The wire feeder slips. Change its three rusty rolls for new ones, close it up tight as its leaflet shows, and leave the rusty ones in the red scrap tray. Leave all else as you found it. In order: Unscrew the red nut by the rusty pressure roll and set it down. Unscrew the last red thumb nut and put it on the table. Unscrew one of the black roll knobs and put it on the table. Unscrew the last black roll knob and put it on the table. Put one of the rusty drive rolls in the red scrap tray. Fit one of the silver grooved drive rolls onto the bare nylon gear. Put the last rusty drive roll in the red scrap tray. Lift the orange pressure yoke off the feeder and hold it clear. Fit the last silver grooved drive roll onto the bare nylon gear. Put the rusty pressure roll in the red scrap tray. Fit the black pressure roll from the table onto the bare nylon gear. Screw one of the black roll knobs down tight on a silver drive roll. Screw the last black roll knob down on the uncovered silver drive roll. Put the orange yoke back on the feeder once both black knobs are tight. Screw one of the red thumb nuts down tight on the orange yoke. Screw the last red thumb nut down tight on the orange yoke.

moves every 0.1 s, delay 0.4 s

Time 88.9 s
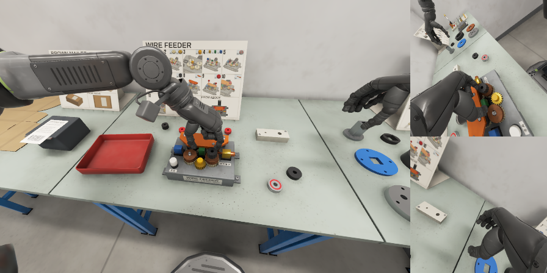C545 R600559324486599503512498599058t515511624i521583626m504583625r488584622l473585609e630544231 L495573313493600500400493507027t515481624i514420625m506456574r490460566l479461559e400521296 E508535

L518499489i500499500e515490506
L520499501i500498500
L517499511i500497500
L508499518i499497500
L497499522
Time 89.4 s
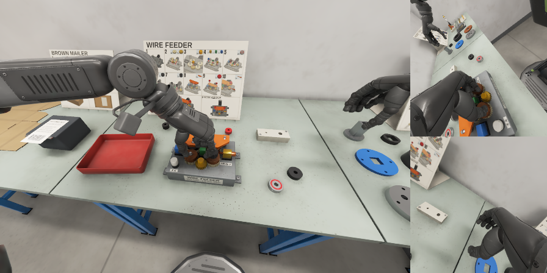C545 R600559323487599504512498599058t515511624i521583626m504583625r488584622l473585609e631544231 L492572306493600500400493507023t515481624i515428625m506457574r490460566l479461559e396521293 E508535

L486499519
L478499511
L476499499i500505500e482502489
L479499487i501507499
L488499478i502508499
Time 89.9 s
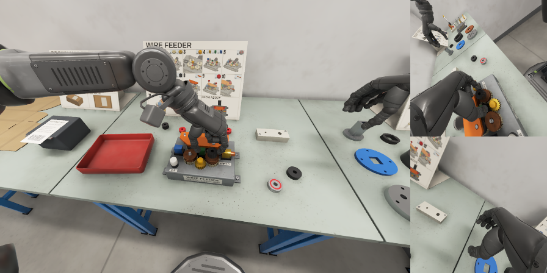C545 R600559324486599503512498599058t515511624i521583626m504583625r488584622l473585609e630544231 L498572311493600500401493508026t515481624i515422626m506456574r490460566l479461559e402520297 E508535

L499500473i502506500
L510500479
L518499490i500499501
L520499501i500498500
L517499511
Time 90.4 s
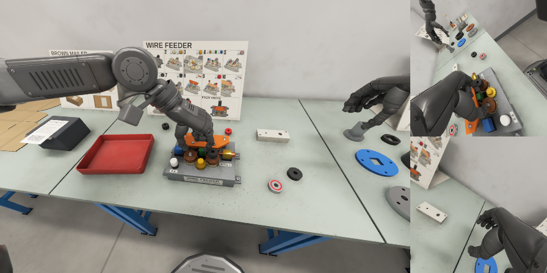C545 R600559324487599503512498599058t515511624i521583626m504583625r488584622l473585609e631544231 L490572310493600500400493507023t515481624i514428624m506457574r490460566l479461559e395522292 E508535

L510499513i499498500e512498507
L504499510i499497500
Li499499500
Li499500500
Li499501500
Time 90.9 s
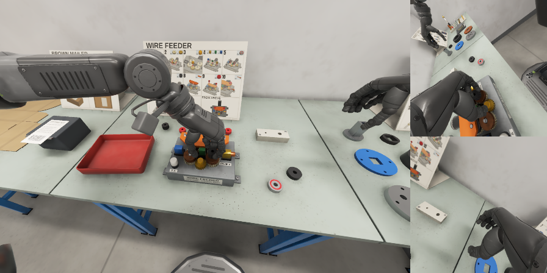C545 R600559324486599503512498599058t515511624i521583626m504583625r488584622l473585609e630544231 L498572306493600500401493508023t515481624i516428625m506457574r490460566l479461559e401520296 E508535

L497499500
L494499507i500502500
L489499514i500503500
L483499513
L478499505i500507499
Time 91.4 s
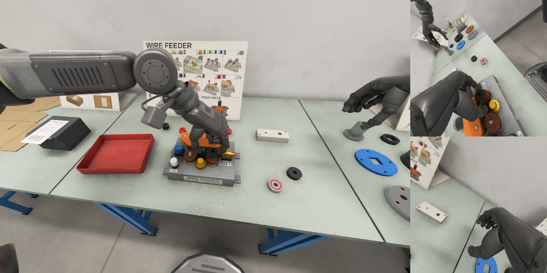C545 R600559324487599503512498599058t515511624i521583626m504583625r488584622l473585609e630544231 L499572309493600500401493507025t515481624i515424626m506456574r490460566l479461559e403519297 E508535

L478499493i501508499
L483499482i502508499e485498488
L494499476i502507499
L506499476i501501500
L515499485i500498500
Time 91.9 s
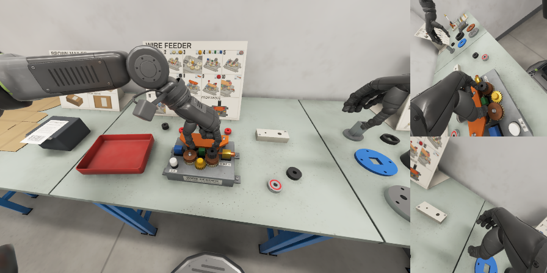C545 R600560324486599503512498599058t515511624i521583626m504583625r488584622l473585609e630544231 L494572314493600500400493507027t515481624i513421626m506456574r490460566l479461559e398522295 E508535

L520499495i500497501
L518499507
L513499514
L503499520i499497500
L492500522i498499500
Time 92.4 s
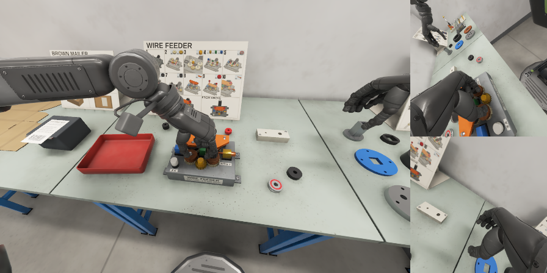C545 R600559324487599504512498599058t515511624i521583626m504583625r488584622l473585609e631544231 L493572305493600501401493507023t515481624i516429625m506457574r490460566l479461559e397520293 E508535

L482500516e490505496
L476499505i499505500e485503491
L477499492i500507499e482501488
L483499482i501508499
L494499475i502508499
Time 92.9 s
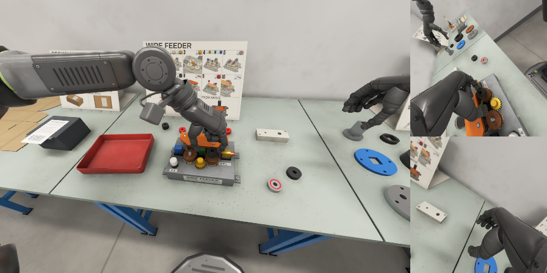C545 R600559324486599503512498599058t515511624i521583626m504583625r488584622l473585609e630544231 L498572312493600500401493508027t515480624i515421626m506456574r490460566l479461559e402521297 E508535

L505500475
L515499485i501500500
L519499495i500498501
L518499507
L513499515
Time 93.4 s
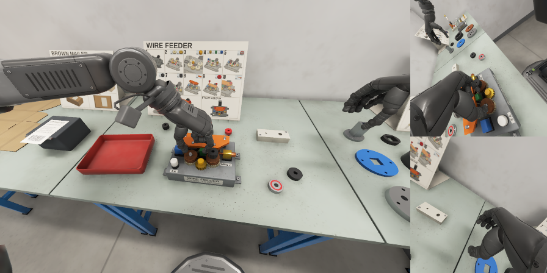C545 R600559324487599503512498599058t515511624i521583626m504583625r488584622l473585609e631544231 L490572308493600500400493507023t515481624i515428625m506457574r490460566l479461559e395522292 E508535

L503499520i499497500e508502506
L492500522e499503501
L482500515
L476499506i499505499
L476499493i500507499
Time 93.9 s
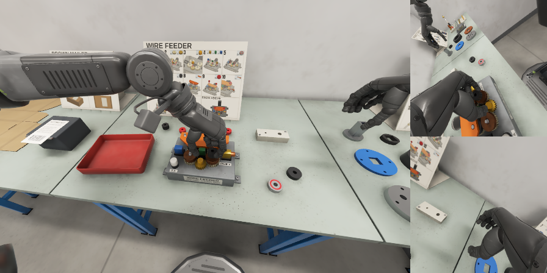C545 R600560324486599503512498599058t515511624i521583626m504583625r488584622l473585609e630544231 L498572307493600500401493508024t515481624i516426626m506457574r490460566l479461559e402520297 E508535

L482499483i501509499
L493499475i502508500
L505500474
L517499481i501500501e511489503
L523500489i500498500
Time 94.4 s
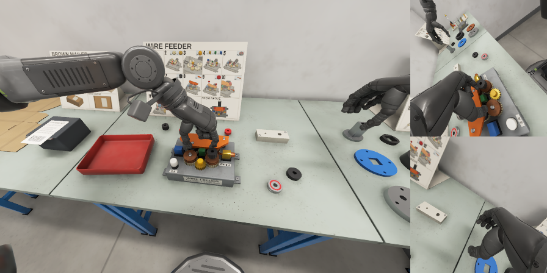C545 R600560324487599503512498599058t515511624i521583626m504583625r488584622l473585609e630544231 L492572313494600500400493507027t515481624i513421625m506456574r490460566l479461559e397523294 E508535

L523499505
L518499517
L510499515
L503499506i500499500
L499499500
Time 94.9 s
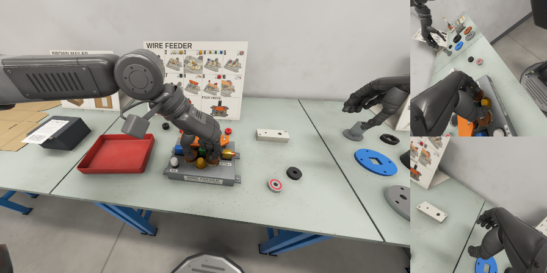C545 R600559324487599503512498599058t515511624i521583626m504583625r488584622l473585609e630544231 L496572304493600500401493507023t515481624i516428625m506457574r490460566l479461559e399519294 E508535

hold
hold
L491499508
L482499516
L477499513e485505493
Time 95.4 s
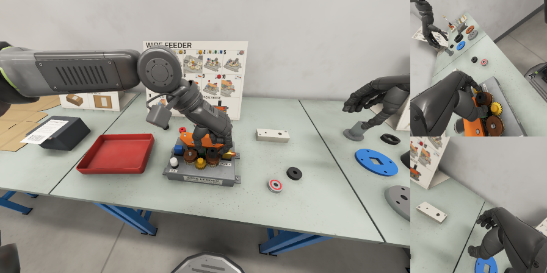C545 R600559324487599503512498599058t515511624i521583626m504583625r488584622l473585609e630544231 L501572309493600500401493507024t515481624i515426625m506456574r490460566l479461559e405519298 E508535

L475499505i500503500e481504490
L478499492i500506500
L483499482i501508500
L492500472i502508500
L502500469
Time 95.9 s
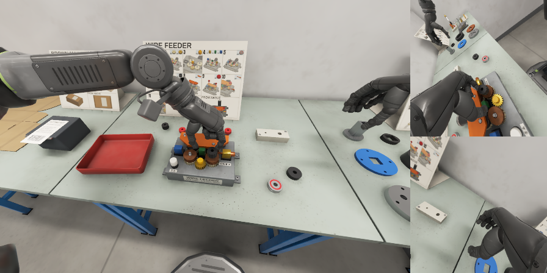C545 R600559324486599503512498599058t515511624i521583626m504583625r488584622l473585609e630544231 L496572313493600500400493507027t515481624i515420625m506456574r490460566l479461559e400521296 E508535

L516499480i501500500
L526499493i500498500e523489511
L527499509e527491514
L521499519t500498500i499501500e522497513
L511501516500500496500t500497500i500503500e509505508
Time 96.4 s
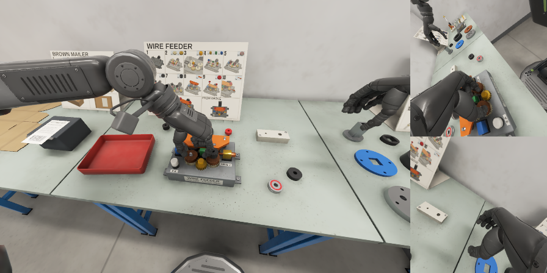C545 R600560324487599503512498599058t515511624i521583626m504583625r488584622l473585609e631544231 L490572306493600500400493507023t515481624i515428625m506457574r490460566l479461559e394522292 E508535

L503502506500503492500t500493499i500508499m500500498r500499498l500500499
L499502500500519494500t500499500i500501500m500500501r500500501l500500501
L498500499500537497500t500495499i500505499m500500499r500500499l500500499
L500500500500548499500t500501501i500500501m500500501r500500501l500500501e526526523
L500500500499547500500t500498501i500503501
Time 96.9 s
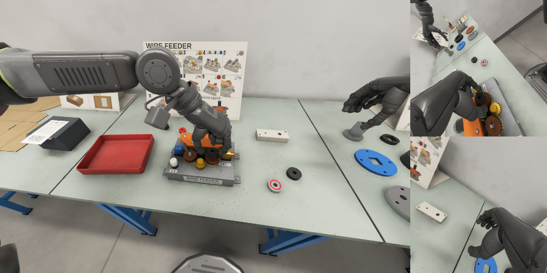C545 R600560324486599503512498599058t515511624i521583626m504583625r488584622l473585609e630544231 L501572309494600500400494508022t515479624i515428625m506456574r490460566l479461559e404520297 E508535

L500499499500531500500t500498501i500503501
Lt500496500i500506500
L498498498500502500500t500495500i500507500
Lt500499500
Lt501495499i501507498l501500499
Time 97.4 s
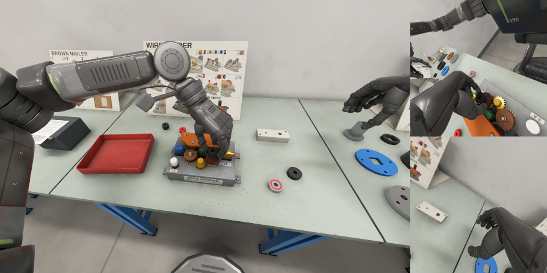C545 R600559324487599503512498599058t515511624i521583626m504583625r488584622l473585609e630544231 L502573309500600500421500561016t515476624i515432626m506457573r490460565l478461559e411531305 E508535

Lt501489497i502512496m500500497r500500497l501500497
Lt502484495i503515494
L498499499500488500500t501485496m500500497e491495495
L498499499501467500500t501484496i502516495m500500497r500500497l501500497
L498499499501452500500m500500497e468477477
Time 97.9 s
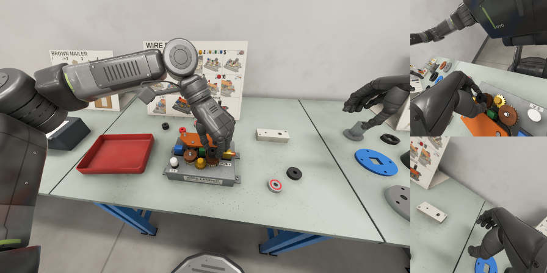C545 R600559324487599503512498599058t515511624i521583626m504583625r488584622l473585609e630544231 L502573309500600500428500570012t515473625i515436627m506457574r490460566l478461560e413532306 E508535

L498498499500447500500t503485496m500500497r500500497
L499498500500448499500m500500497r499500497l500500498
L499499500500452499500e492459474
L499499499501456499500m500500497r500499497l500499498e504449472
L498499499501457500500
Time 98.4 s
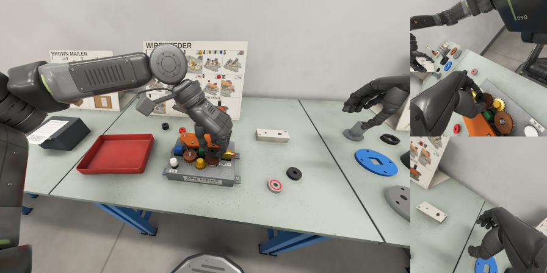C545 R600559324486599503512498599058t515511624i521583626m504583625r488584622l473585609e630544231 L501573309499600500408499539010t514471624i515436626m506456569r491460561l479461555e406528302 E508535

L498498499500458500500m500500497
L498499499500458500500m500499498r499499499l500499499e525467485
L498499499500456500500e526484500
L499499499501452500500e535487505
L499499498501448500500r500498499l500499499
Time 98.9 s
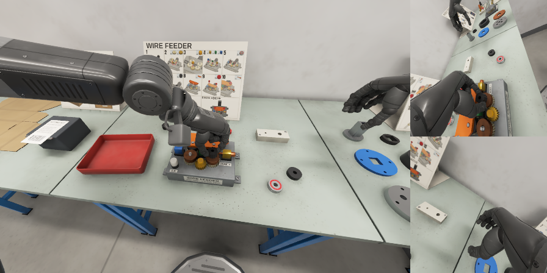C545 R600559324486599503512498599058t515511624i521583626m504583625r488584622l473585609e630544231 L502573309500600500409500459010t515471624i515436626m507456565r490459557l479460552e403506289 E508535

L499499498501445501500
L499499498500443501500e560485501
L499499499500442501500e555500511
L499499499500443501500
L499499498499443501500
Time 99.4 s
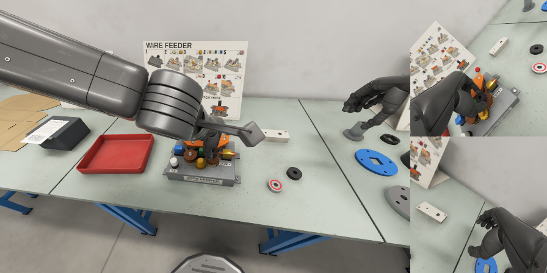C545 R600559324487599503512498599058t515511624i521583626m504583625r488584622l473585609e630544231 L502573309501600499466500406010t516471624i515436626m507455563r490458556l478459551e419494286 E508535

L499499498500443500500
L499499498500444500500
L499498498500458501500
L500497499499479501500e516500496
L499497499499494500500
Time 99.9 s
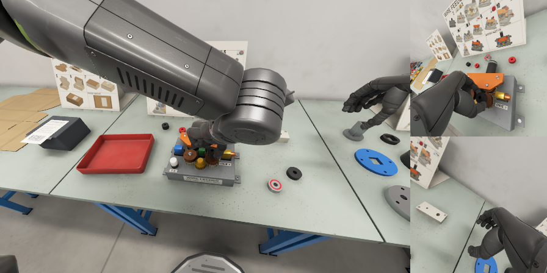C545 R600559324487599503512498599058t515511624i521583626m504583625r488584622l473585609e630544231 L501573309500600500561500421010t516471624i515436626m507455563r490457556l478458551e445492287 E508535

hold
L499498499
hold
hold
L499493499500502500500
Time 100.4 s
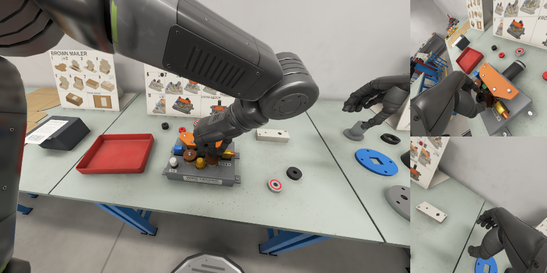C545 R600559324487599503512498599058t515511624i521583626m504583625r488584622l473585609e630544231 L501572309500600500595500467010t516471624i515436626m507455563r490457556l478458551e455493286 E508535

L499486500501504500500
L502480504501510500500
L506480510500516500500
L512487519500520500500
L516495526500520500500t500486496i503517494e504505505
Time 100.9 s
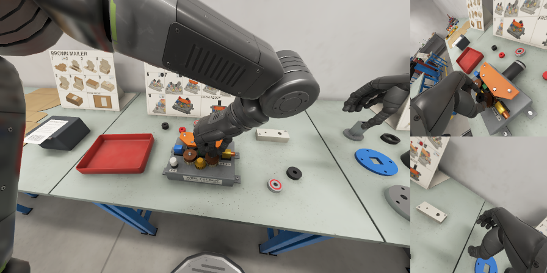C545 R600559324486599503512498599058t515511624i521583626m504583625r488584622l473585609e630544231 L501571309500600499594500467010t516471624i515436626m507455563r490457556l478458551e455492286 E508535

L518499529500520500500
L519499529500520500500
L519500529501521499500
L518500529501521499500
L518502529501521499500
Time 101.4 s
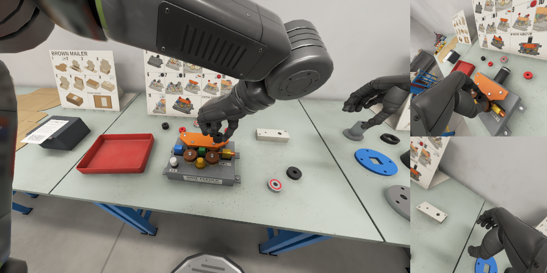C545 R600559324487599503512498599058t515511624i521583626m504583625r488584622l473585609e630544231 L506564316500600500582500443010t516471624i515436626m507455563r490457556l478458551e454492286 E508535

L518504529500520499500
L518506528501520499500e502518515
L518509528501520500500e501522517
L517512527501521499500e501522516
L516514526500521499500e502521514
